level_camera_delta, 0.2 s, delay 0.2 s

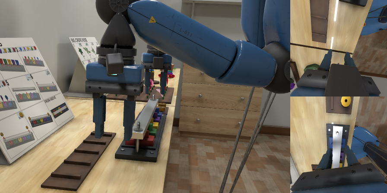R 42 184 1078, 0 100 -1, 99 0 13, 42. L -48 176 568, 0 100 0, 99 0 -12, 42. Camera 1016, 1 19 98, 100 -5 0

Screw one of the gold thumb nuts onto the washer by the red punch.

R512505590501490500500 L500500500
